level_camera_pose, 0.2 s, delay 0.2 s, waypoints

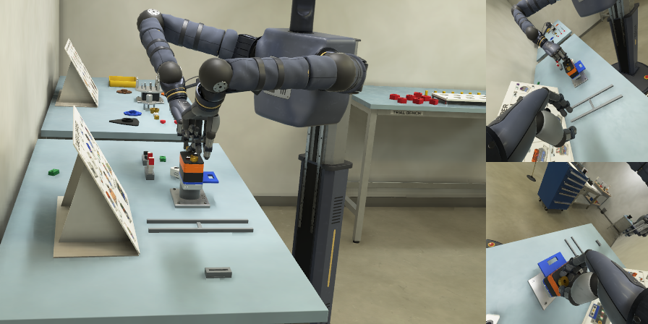R -119 493 1922, -1 100 1, 62 1 -79, 13, tips 14 32 124, 25 61 126, 6 60 125, -10 41 58, -21 40 53. L -59 403 1537, 0 100 0, 30 0 -96, 26, tips 14 -26 124, 24 -67 125, 6 -67 125, -10 -40 66, -22 -39 60. Base. Camera 1490, 2 27 96, 100 -8 0
R470623731499600501562501421013t500500500i500500500m500500500r500500500l500500500 L485601634500600500530500404026t500500500i500500500m500500500r500500500l500500500 B500500500

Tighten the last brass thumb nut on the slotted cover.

R471623731499600501523501403000t506518494i498489496m500494497r500500498l500501498 L485601634500600500529500404026r500499499
